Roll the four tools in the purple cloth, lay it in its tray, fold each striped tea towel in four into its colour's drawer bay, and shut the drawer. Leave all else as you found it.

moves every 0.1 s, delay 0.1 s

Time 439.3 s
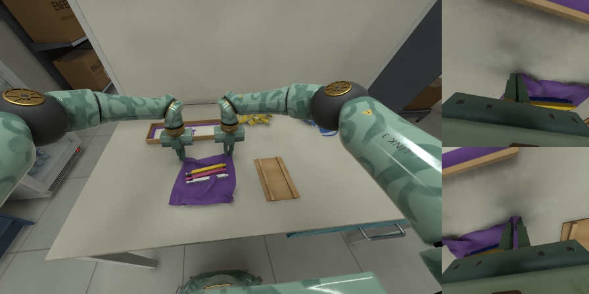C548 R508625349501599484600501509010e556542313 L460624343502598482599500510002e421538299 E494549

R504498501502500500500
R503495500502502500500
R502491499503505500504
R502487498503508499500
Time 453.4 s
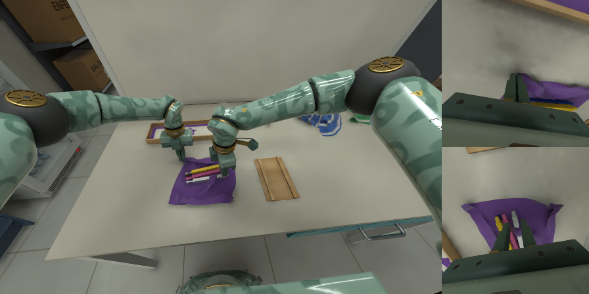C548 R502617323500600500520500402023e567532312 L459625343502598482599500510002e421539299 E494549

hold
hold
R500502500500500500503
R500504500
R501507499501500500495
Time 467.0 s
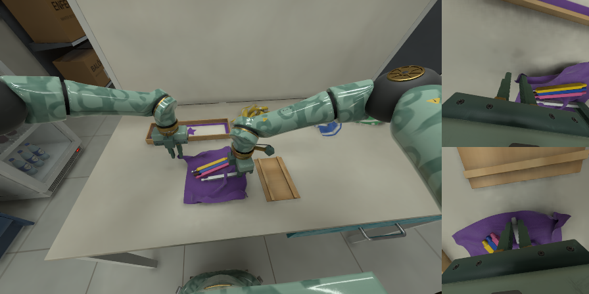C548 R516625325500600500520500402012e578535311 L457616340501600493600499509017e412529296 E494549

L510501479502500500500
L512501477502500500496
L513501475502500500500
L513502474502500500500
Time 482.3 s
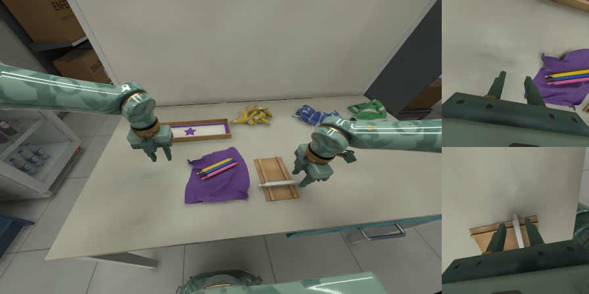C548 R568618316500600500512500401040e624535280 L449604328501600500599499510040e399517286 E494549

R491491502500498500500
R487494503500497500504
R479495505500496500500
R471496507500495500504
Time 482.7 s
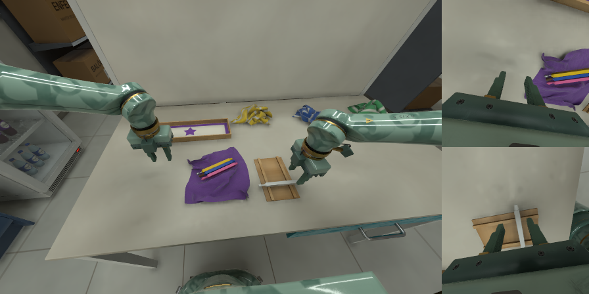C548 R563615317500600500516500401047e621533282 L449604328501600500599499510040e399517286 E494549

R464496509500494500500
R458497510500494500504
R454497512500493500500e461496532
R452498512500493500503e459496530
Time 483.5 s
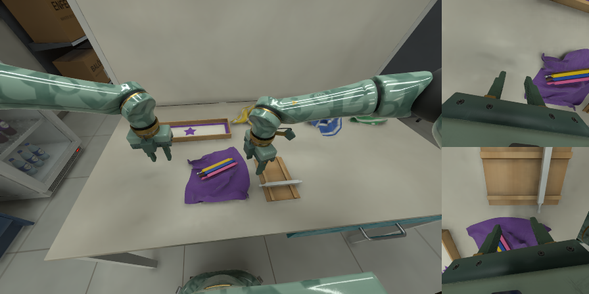C548 R526612327501600499534499406061e592531305 L449604328501600500599499510040e399516286 E494549

R456498509500493501500
R460499508500494500500
R466499507501495500500
R472500507501496501500
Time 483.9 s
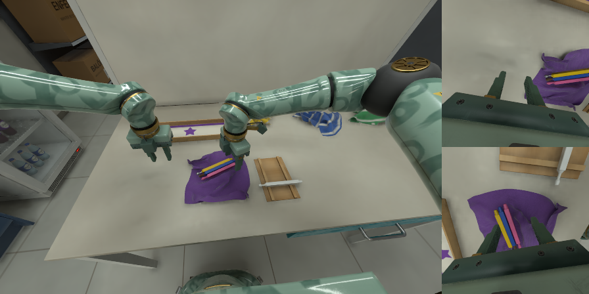C548 R508612330501600499543499410064e575532311 L449604328501600500599499510040e399516286 E494549

R480500505501497501500
R488499503500498500505
R495498501
R499499500
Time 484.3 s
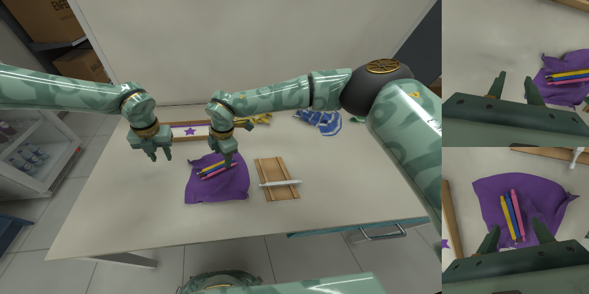C548 R501612333501600499546499411069e565533313 L449604328501600500599499510040e399516286 E494549

R500500500501500501497
hold
hold
hold
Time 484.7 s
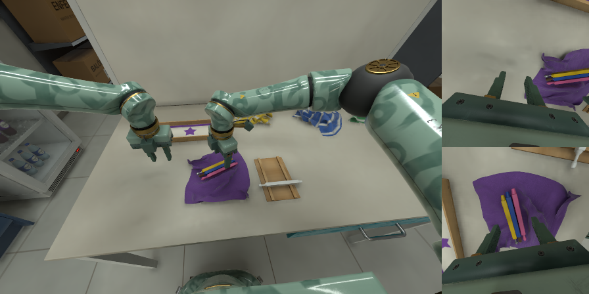C548 R501612333500600500546500411066e566533313 L449604328501600500599499510040e399517286 E494549

hold
R500502499
R499506499500500500495
R499510500
R498512500500500500492
R498513500
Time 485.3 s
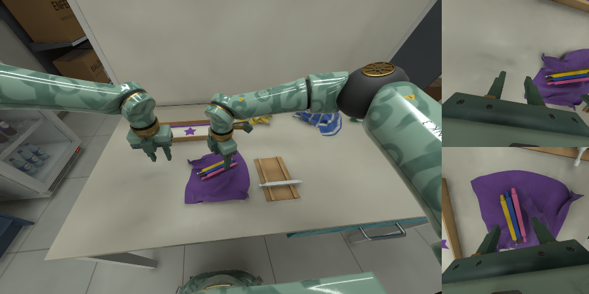C548 R500615333500600500546500411066e565535313 L449604328501600500599499510040e399517286 E494549

R497515500500500500494
R498515501
R498515501
R498513500
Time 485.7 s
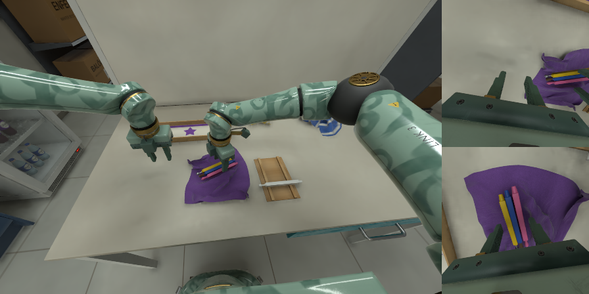C548 R499621333500600500546500411055e562540313 L449604328501600500599499510040e399516286 E494549

R498511499501500500497
R498508499
R499505500
hold
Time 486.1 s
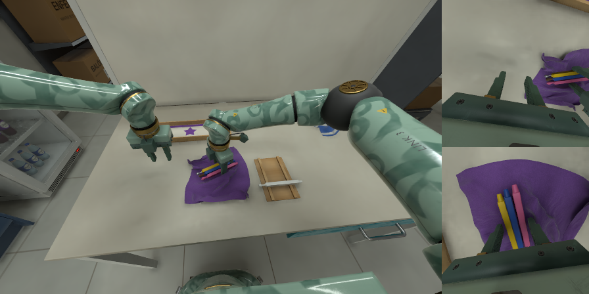C548 R498626333500600500546500411052e561542313 L449604328501600500599499510040e399516286 E494549

hold
R500500499
hold
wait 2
R500499500500500500495
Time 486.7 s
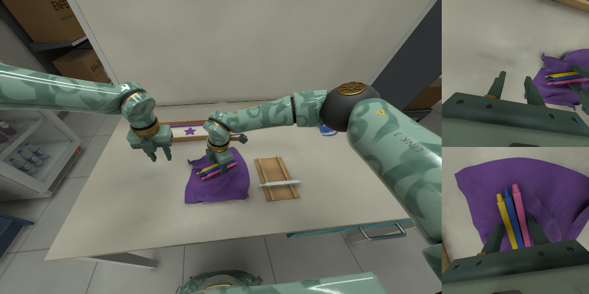C548 R498626333500600500546500411052e561542313 L449604328501600500599499510040e399517286 E494549

hold
hold
hold
R500500499500500500493
hold
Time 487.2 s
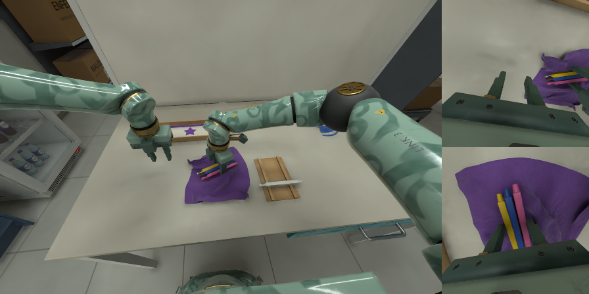C548 R498626333500600500546500411040e561542313 L449604328501600500599499510040e399517286 E494549

hold
hold
R501499500500500500493
hold
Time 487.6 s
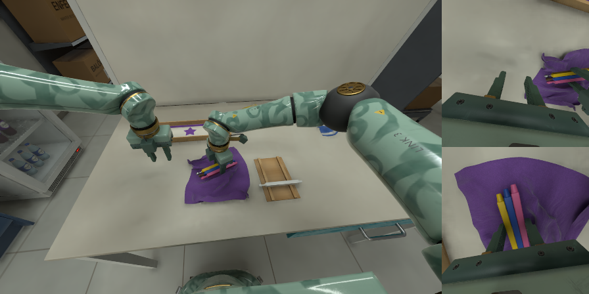C548 R498626333500600500546500411039e561542313 L449604328501600500599499510040e399517286 E494549

hold
hold
hold
R500500499500500500504
hold
hold
hold
hold
hold
hold
R500499500
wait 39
R500497499
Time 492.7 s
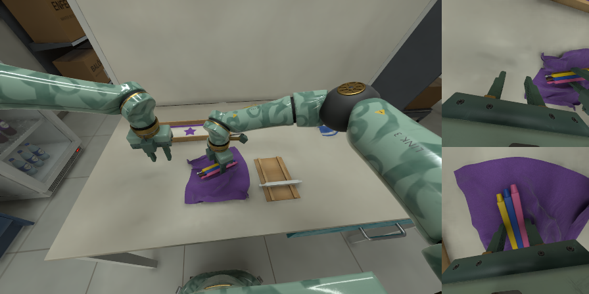C548 R498626333500600500546500411039e561542313 L449604328501600500599499510040e399517286 E494549

R501494499500501500500
R501490499
R501488498500501501500
R502487498500501501500
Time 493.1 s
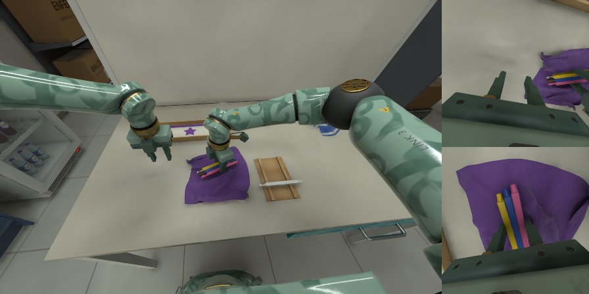C548 R499624333500600500545500411039e562541313 L449604328501600500599499510040e399516286 E494549

R502488498500501500500
R502488498500501500500
R502489498500502500500
R502491498
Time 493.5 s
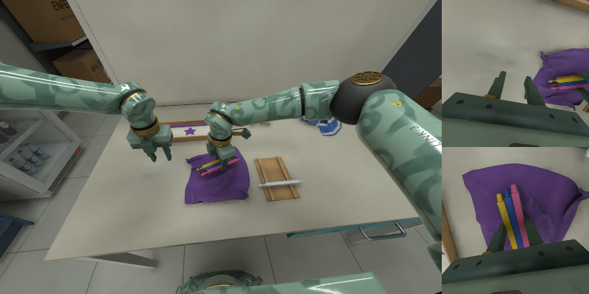C548 R500618332499600500543501410039e564537313 L449604328501600500599499510040e399517286 E494549

R501494499
hold
hold
hold
R506498498500501500500
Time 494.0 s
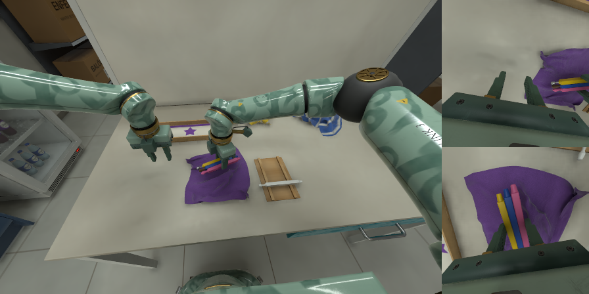C548 R500617332499600500543500410039e565536313 L449604328501600500599499510040e399516286 E494549

R512498496500503500500
R519498495500504500500
R523498495500505500500
R526498496500506500500
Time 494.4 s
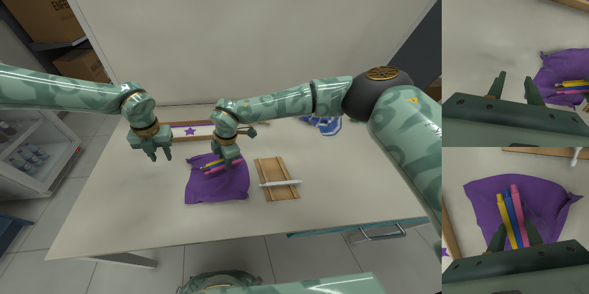C548 R504616331499600500540501408039e569535312 L449604328501600500599499510040e399517286 E494549

R528498496500507500500
R529497495500507500500
R530497495500506500500
R531497495500506499500
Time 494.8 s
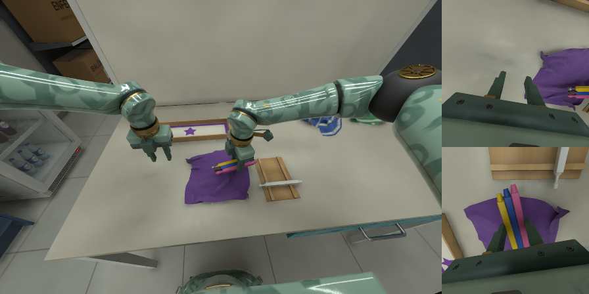C548 R516616329499600501531501405039e581534310 L449604328501600500599499510040e399517286 E494549

R530498495499506499500
R528499494499506500500
R526499495500505500500
R525500497500504500500
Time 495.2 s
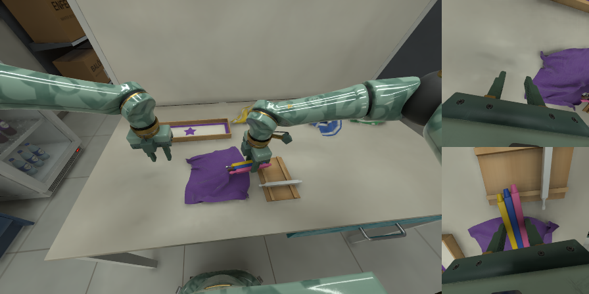C548 R528615327499600500522501403039e592533306 L449604328501600500599499510040e399517286 E494549

R524501498500504500500
R524505498500504500500
R524507497500504499500
R524508497500504499500
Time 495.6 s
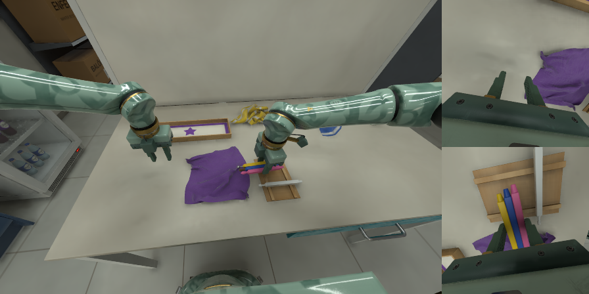C548 R540617326499600501516501401039e603534300 L449604328501600500599499510040e398517286 E494549

R523508497500503500500
R521509497500503500500
R518508498
R512505499500502500500
